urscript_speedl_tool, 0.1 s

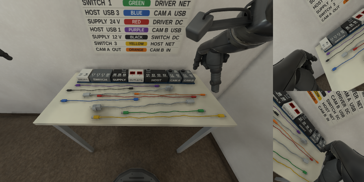R 214 165 240, 27 96 0, 0 0 100, 71, tips 15 -12 123, 15 104 124, 6 44 74, -10 39 68, -21 39 60. L -440 138 247, 1 100 0, 0 0 -100, 71, tips 15 12 123, 15 -104 124, 6 -43 74, -10 -40 66, -22 -39 60. Base. Head 0 35. Camera 468, 1 70 71, 100 -1 0

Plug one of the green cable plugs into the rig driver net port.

speedl(in_tool([-0.022, -0.004, 0.009, 0.00, 0.00, 0.00]), a=5) # right
rq_move(66) # right
set_thumb([0.000, 0.000, 0.000]) # right
set_index([0.000, 0.000, 0.000]) # right
set_middle([0.000, 0.000, 0.000]) # right
set_ring([0.000, 0.000, 0.000]) # right
set_little([0.000, 0.000, 0.000]) # right
speedl(in_tool([0.024, 0.004, -0.011, 0.01, -0.04, 0.00]), a=5) # left
rq_move(66) # left
set_thumb([0.000, 0.000, 0.000]) # left
set_index([0.000, 0.000, 0.000]) # left
set_middle([0.000, 0.000, 0.000]) # left
set_ring([0.000, 0.000, 0.000]) # left
set_little([0.000, 0.000, 0.000]) # left
set_base([-0.055, -0.237, 0.00])
set_head([0.00, 0.00])
